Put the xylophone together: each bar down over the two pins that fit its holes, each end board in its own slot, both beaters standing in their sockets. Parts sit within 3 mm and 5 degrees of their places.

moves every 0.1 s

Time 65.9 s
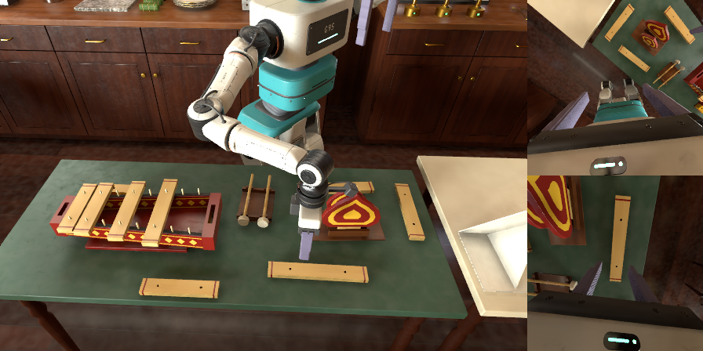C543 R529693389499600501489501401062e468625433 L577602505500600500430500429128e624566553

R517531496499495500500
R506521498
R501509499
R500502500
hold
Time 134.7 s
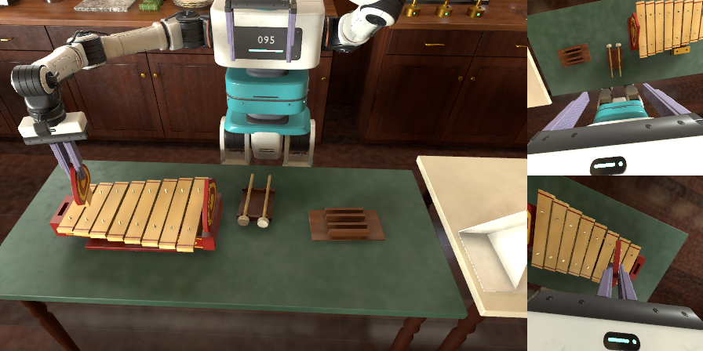C543 R378658419500600501401500485011e377607491 L498602468500600500400500506128e566565463

R441513518500514500500
R447519516500513501500
R455523514500511501500
R471522510500507501500
R486518505500503501500
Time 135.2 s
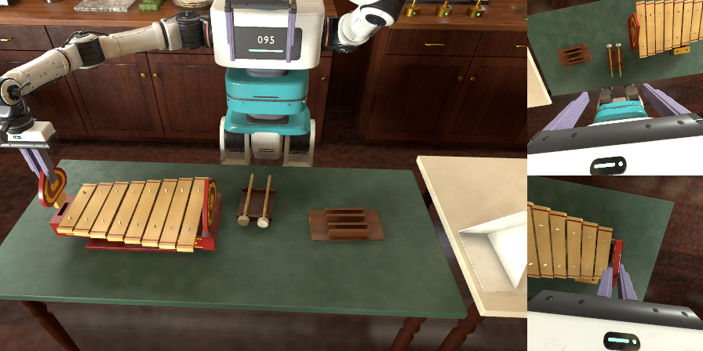C543 R355669426500600501400500504011e373610499 L497602468500600500400500506128e566565463

R496510501500501501500
R499503500
hold
hold
R500505499500500499500
R500510499
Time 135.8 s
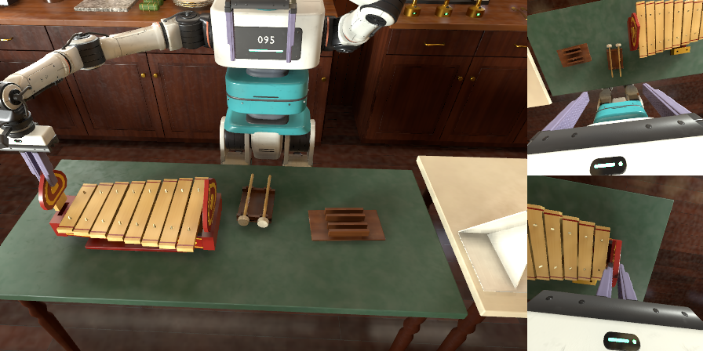C543 R355672426500600501400500505011e373611499 L498602468500600500400500506128e566565463

R500511499
R500509500
R500509500
R500508500
R500505500
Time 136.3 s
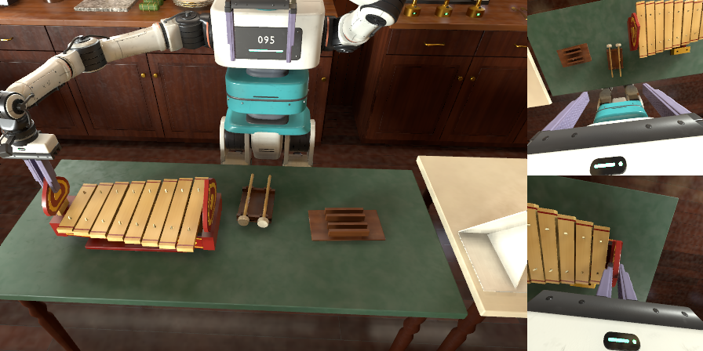C543 R354678426500600501400500505011e373613499 L498602468500600500400500506128e566565463

hold
R500500500
hold
R500501500
R500505500
R500509499
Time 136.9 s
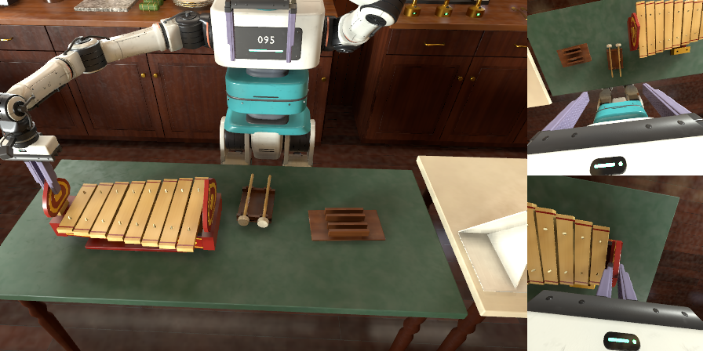C543 R354679426500600501400500505011e373613499 L498602468500600500400500506128e566565463

R500511499
R501510500500500500520
R501506500
hold
hold
